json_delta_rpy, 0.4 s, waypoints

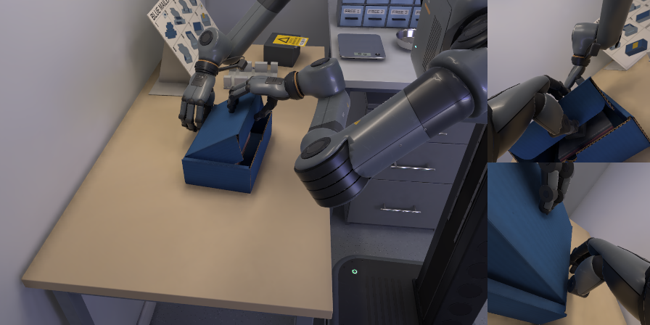R 636 -63 54, 4 17 -98, 24 96 17, 21, tips 16 29 123, 25 66 125, 6 66 124, -14 66 121. L 500 -37 128, 46 -5 -89, -88 11 -46, 48, tips 16 -22 123, 27 -87 125, 6 -86 124, -16 -84 121. Base. Camera 348 865 699, 14 -76 -63, -99 -16 -3

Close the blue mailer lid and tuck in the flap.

{"right": {"position": {"x": -1.0, "y": 0.1, "z": -1.1}, "rotation": {"roll": 0.0, "pitch": 0.1, "yaw": 0.0}, "thumb": {"thumb_x": 1.4, "thumb_y": -0.1, "thumb_z": 0.2}, "index": {"index_x": -0.5, "index_y": 0.1, "index_z": 0.0}, "middle": {"middle_x": 0.0, "middle_y": 0.1, "middle_z": 0.0}, "ring": {"ring_x": -0.3, "ring_y": 0.0, "ring_z": 0.0}}, "left": {"position": {"x": -6.8, "y": 1.2, "z": -11.5}, "rotation": {"roll": 2.4, "pitch": 16.2, "yaw": 0.6}, "grip": 0.35, "thumb": {"thumb_x": 0.3, "thumb_y": -4.3, "thumb_z": -0.5}, "index": {"index_x": 0.1, "index_y": 1.8, "index_z": 0.1}, "middle": {"middle_x": 0.0, "middle_y": 0.8, "middle_z": 0.1}, "ring": {"ring_x": 0.0, "ring_y": 1.3, "ring_z": 0.0}}}
